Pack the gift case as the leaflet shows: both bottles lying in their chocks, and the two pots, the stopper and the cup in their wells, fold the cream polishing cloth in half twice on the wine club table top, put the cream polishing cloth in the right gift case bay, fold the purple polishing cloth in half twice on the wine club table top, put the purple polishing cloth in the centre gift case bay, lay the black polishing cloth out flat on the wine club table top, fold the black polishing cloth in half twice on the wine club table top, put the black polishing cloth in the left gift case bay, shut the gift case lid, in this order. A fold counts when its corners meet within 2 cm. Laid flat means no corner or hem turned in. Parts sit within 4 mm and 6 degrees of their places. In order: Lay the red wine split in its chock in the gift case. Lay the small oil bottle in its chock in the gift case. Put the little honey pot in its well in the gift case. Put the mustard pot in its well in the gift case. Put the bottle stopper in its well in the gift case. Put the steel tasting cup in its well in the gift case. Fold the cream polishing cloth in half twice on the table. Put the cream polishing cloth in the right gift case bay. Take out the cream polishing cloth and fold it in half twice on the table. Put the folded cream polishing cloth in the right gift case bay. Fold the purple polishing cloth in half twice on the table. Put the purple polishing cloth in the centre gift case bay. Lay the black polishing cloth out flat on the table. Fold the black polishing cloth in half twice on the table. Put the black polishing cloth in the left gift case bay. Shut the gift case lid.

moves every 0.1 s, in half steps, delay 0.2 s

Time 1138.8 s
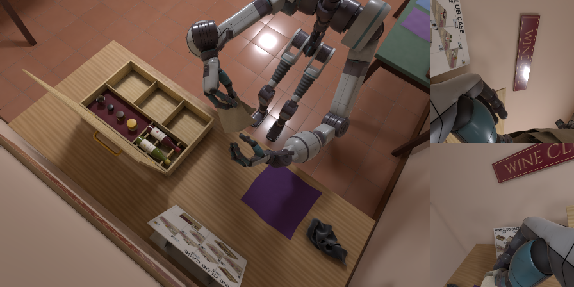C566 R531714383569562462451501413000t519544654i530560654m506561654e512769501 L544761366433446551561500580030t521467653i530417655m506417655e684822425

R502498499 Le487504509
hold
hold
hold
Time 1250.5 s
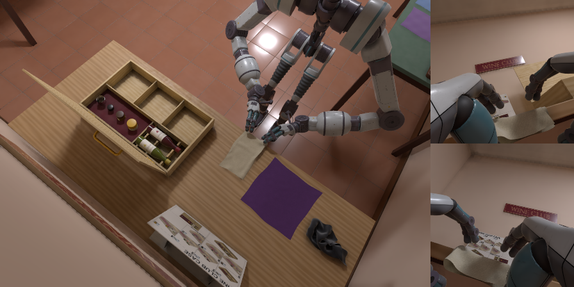C566 R576847424486543411472412462085t521505653i530611655m506611655e558834592 L596847410418542461528589537085t521494653i530390655m506390654e753806430

R480502472 L479500471
R481502474 L480500472
R481498474 L481500474
R481498477 L482500476
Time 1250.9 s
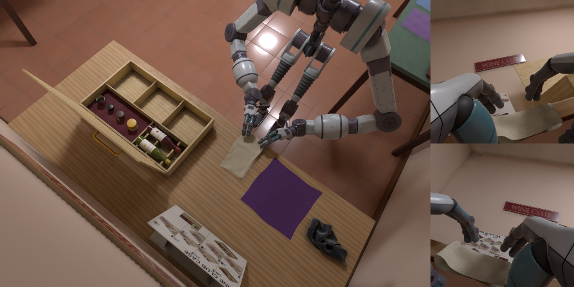C566 R571848418486543411472412462086t521505653i530611655m506611655e557835587 L591848404418542461528588537086t521495653i530389655m506389654e749807428

R483500480 L482500478
R487498482 L487500482
R491498487 L492500489
L496498495
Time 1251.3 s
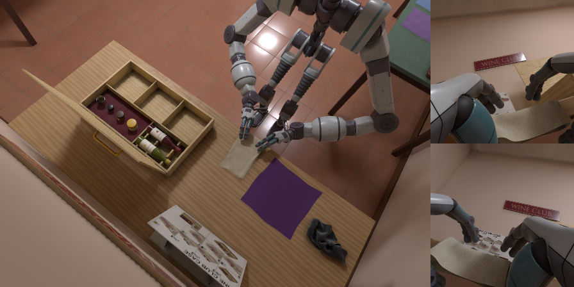C566 R567848414486543411472412462086t521505653i530611655m506611655e556835583 L587848399418542461528588537086t521495653i530389655m506389654e746808426

hold
hold
L500500500
Rt500501500
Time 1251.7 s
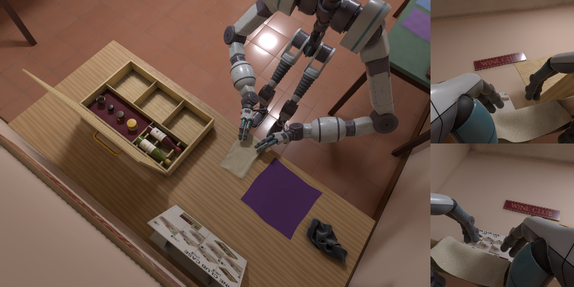C566 R567848412486543411472412462086t521505653i530611655m506611655e556835581 L587848398418542461528588537086t521495653i530389655m506389654e745808426

R500498500t500502500i500498500m500499500 L500498500
R503494500t501500500i500499500 L501494502t500499500i500501500m500501500
R504490502t500502500i500499500 L502490503t500496500i500503500
R505490504t500499500 L504490502t500499500i500501500
R504490505499500498500t500501500 L505492504t500498500i500501500m500501500
R506494508t500508500i499494500m500497500 L507494507t500494500i500504500m500503500
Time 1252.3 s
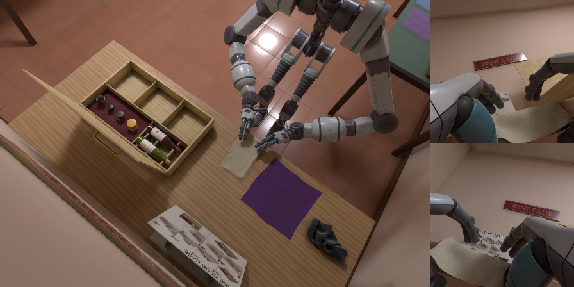C566 R567847413486543411472412462084t521506653i530610655m506610655e556835582 L587847398418542461528588537084t521494653i530390655m506389654e745808426

R506496508t500502500i500498500 L507494510t500498500i500502500
R509498509t500502500i500498500m500498500 L507496510t500497500i500502500m500501500
R509496509m500499500 L507498510t500501500m500501500
R509498509i500499500m500499500 L507500510t500499500i500501500m500501500
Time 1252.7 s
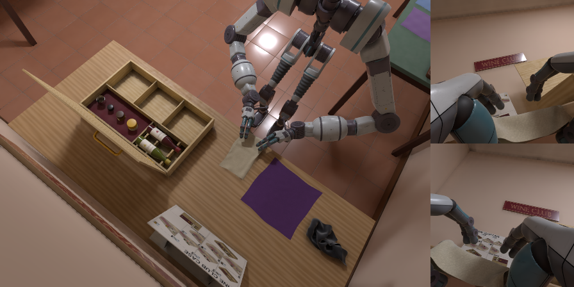C566 R568845414486543411471412463077t521510653i530606655m506608655e556835583 L588845400418542461528588537077t521490653i530393655m506392654e747807426

R507498510 L507498510
R507498510t500508500i500494500m500497500 L507498510t500494500i500504500m500502500
R507498510t500501500i500499500m500498500 L507498510t500499500i500501500m500502500e503496498
R507500507t500505500i500496500m500497500 L507498510t500496500i500503500m500502500e503496498
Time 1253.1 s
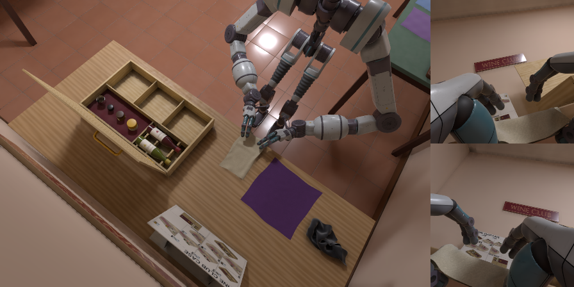C566 R570845416486542411471412463077t521509654i530606655m506607655e557835585 L590845402418542461528588537076t521489653i530394655m506393654e748807427

R509500509t500499500i499500500m500499500 L506498508t500501500i500501500e504496499
R507498510t500502500i500498500m500499500 L507500510t500499500
R507498510t500499500i500501500m500499500 L507500510t500501500m500502500
R507498510t500501500i500499500m500498500 L507500510t500499500i500502500
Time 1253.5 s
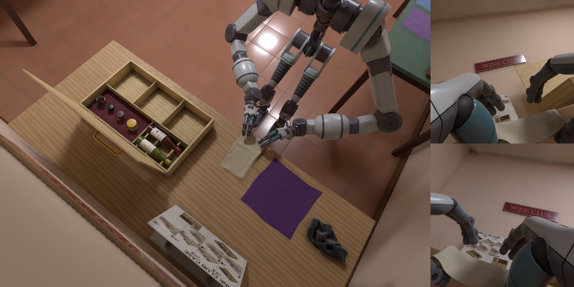C566 R571845418486542411471412463070t521513654i530602655m506604655e558835586 L591844404418542461528588537070t521486653i530397655m506395654e750806427

R509496509t500500499m500499500 L506496508t500498500i500503500m500505500
R507498510t500507500i500495500m500498500 L507496510t500493500i500505500m500502500
R506498508t500501500i500499500 L507496510t500499500i500501500
R507498510t500503500i500496500m500495500 L507498510t500498500i500503500m500503500
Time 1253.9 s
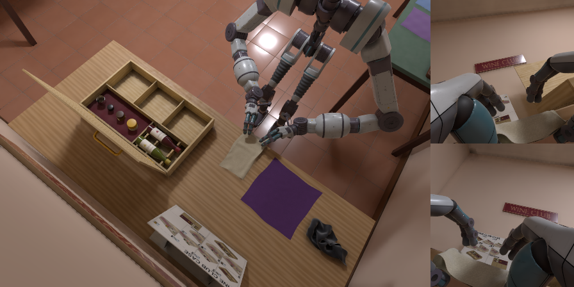C566 R573844420486542411471412463069t521514653i530602655m506603655e558835588 L592844405418542461528588537068t521486653i530398655m506397655e751805427

R507496510t500503500i500497500m500498500 L507496510t500498500i500503500m500502500
R507496510t501513499i500491499m500496499 L508496511t501489499i500508499m500505499
R506494508t500501500i500498500m500498500 L507496510t500498500i500502500m500502500
R506494508t500501500i500498500m500495500 L506494508t500498500i500502500m500505500
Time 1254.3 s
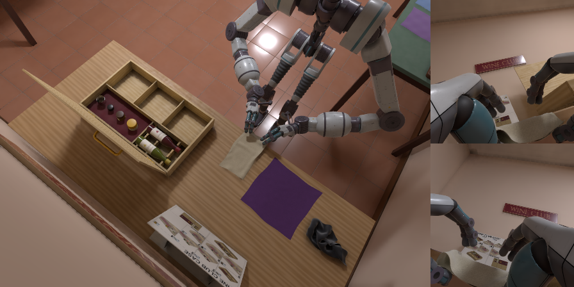C566 R574844422486543411471412463061t522517653i530598655m506600655e559835590 L594843407418542461528588537061t521483653i530402655m506400655e752805428

R504494509t500505500i500495500m500496500 L506494508t500496500i500503500m500502500
R503494508t500501500i500498500m500499500 L506492505t500501500i500500501m499500500
R504492505t500504500i500495500m500497500 L505494504t500498500i500503500m500502500
Rt499503500i500497500m500495500 L501494502t499497500i500505500m500505500
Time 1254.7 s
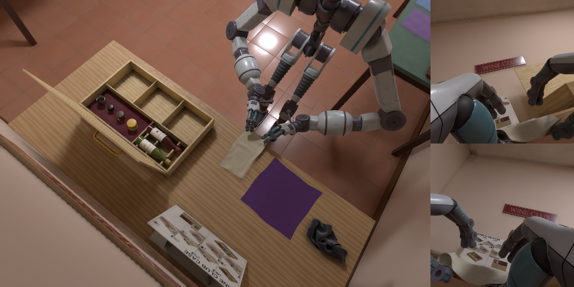C566 R575842423486542411471412463052t522522653i530593655m506595655e559834592 L595842409418542461528588537052t522477653i530406654m506404654e754804429

R501496502i500495500m500493500 Lm500507500
R500498500t500504500i500495500 Lt500496500i500505500
R499500498t500504500m500495500 L499500498t500496500i500505500m500505500
Rt500502500m500499500 Lm500505500
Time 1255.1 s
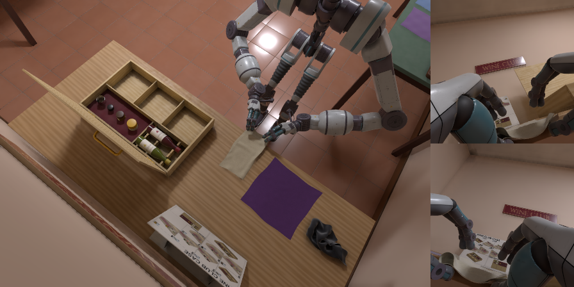C566 R576841424486542411471412463042t521527653i529588654m506591654e559834593 L596841410418542461528588537044t521474653i530411655m506408654e754804429

Rt501512498i500493499m500496499 Lt500496500
Rt500501500i500499500m500498500 Lt500493499i500505499
Rt500501500i500499500m500499500 Lt500501500i501500500m500500501
Rt500503500i500497500m500498500 Lt500499500i501500500m500502500
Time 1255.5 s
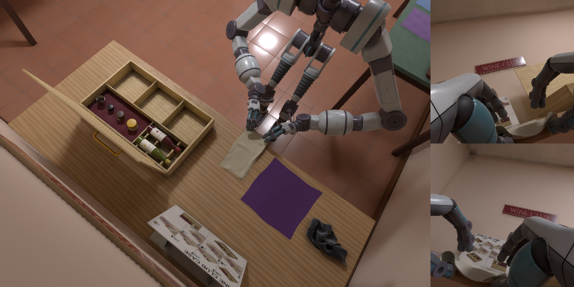C566 R576841424486542411471412463033t522532653i529583654m506587654e559834592 L596841410418542461528588537035t521470653i530416654m506414654e754804429

R499500498t500499500i500501500m500499500 Lt500494499i500504499m500503499
Ri500502500 Lt500501500i500499500m500501499
Ri500503500m500499500 Lt500499500i499500500m500501500
Lt500503501i500497501m500500501
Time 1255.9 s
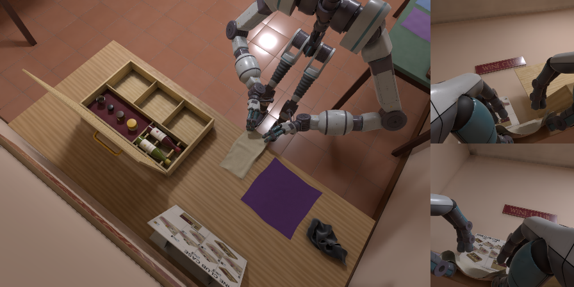C566 R576841424486542411471412463026t522536653i529580654m506584654e559834592 L596841410418542461528588537030t521467653i530418654m506416654e754804429

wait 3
R500500497 L498500497
R498500494e493498493 L497500492
R497500490 L496500491
R496500488t500501500m500499500 L496502491t500498500i500502500m500501500
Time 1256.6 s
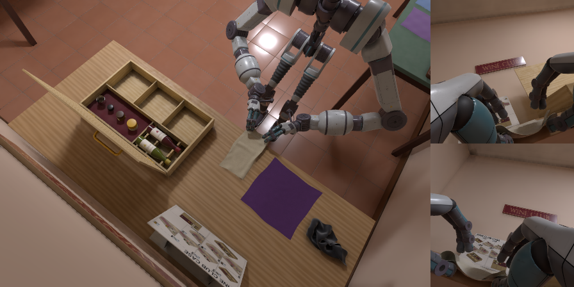C566 R576841424486542411471412463030t522533653i529583654m506583654e559834592 L595841410418542461528588537031t521468653i530416655m506417655e754804428

R499500491m500500501 L497502492
R498500494t500505500i500497500m500499500 L498500494500498500500
Rt500499500i500501500m500501500
Rt500503500i500498500m500498500
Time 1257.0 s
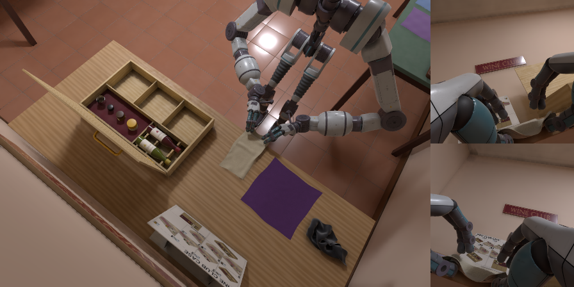C566 R575841422486542411471412463029t522533653i529583654m506583654e558834590 L595841408418542461528588537029t521467653i530418655m506418655e754804428

Rt500498500i501500500m500499500
Rt500502500i500497500m500497500 Lt500499500i500501500m500501500
Rt500502500i500499500m500499500 Lt500495499i500503499m500502499
Rt500500501m500499500 L501500502t500498500i500501500m500502500
Rt499500500 Lt500497500i500501500m500501500
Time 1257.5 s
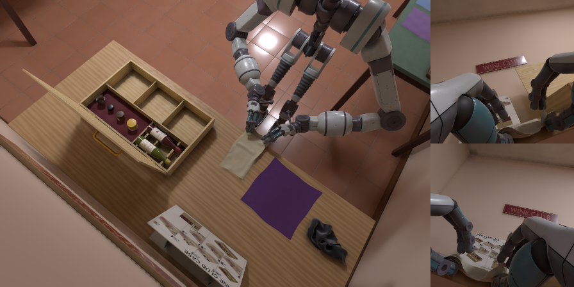C566 R575841421486542411471412463026t522535653i530581654m506581654e558835590 L595841407418542461528588538027t522466653i530418655m506418655e753804428

R501500502t500504499i500497499m500498499 Lt500495499i500503500m500502500
Rt500503500i500498500m500497500 Lt500498500i500502500m500502500
R502502503t500504500i500497500m500495500 L501500502t500497500i500504500m500505500
Ri500498501 Lt500499500i500501500m500501500
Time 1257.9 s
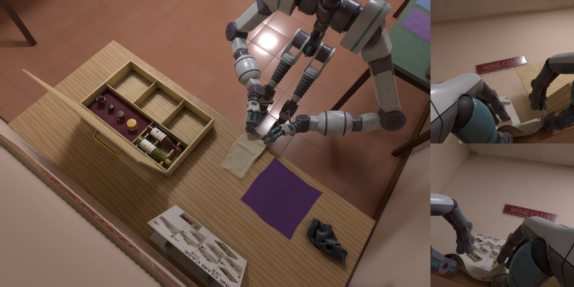C566 R575841421486542411471412463023t521537653i530580654m506580654e559835590 L595841408418542461528588538022t522462653i530421654m506420654e753804428

R502502503t500504500i500497500m500495500 L504500502t500495499i500503499m500502499
Ri500496500 L504500502t500499500i500502500m500502500
R502500503t500504500i500495500m500496500 L502502503t499497500i500503500m500504500
Lm500504501
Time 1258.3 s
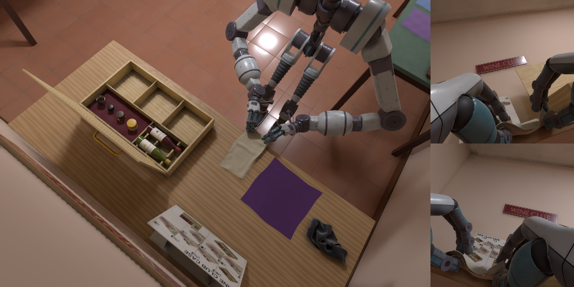C566 R575842422486542411471412463015t522541653i530577655m506575654e559835590 L595841408418542461528588538015t522459653i530424654m506423654e754804428

R501500502t500504500i500496500m500495500 L502502503t500497500i500504500m500505500
R501500502t500504500i500495500m500495500 L502500503t500497500m500505500
R502500503i500495500m500495500 Lt500497501i500504501m500506500
Rt499504500i500495500m500495500 L501500502t500497500i500504500m500505500
